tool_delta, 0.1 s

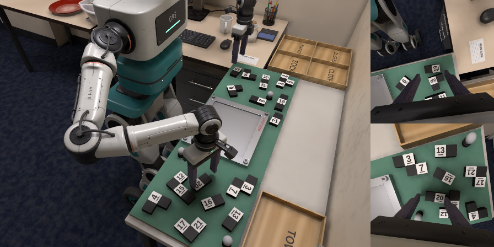R 55 738 475, 0 100 0, -78 0 -63, 78. L 246 680 1091, 0 100 0, 54 0 84, 79. Base. Camera 788, 0 72 69, 100 1 0

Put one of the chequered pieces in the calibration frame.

R500501503500500500500 L500500500 B500500500
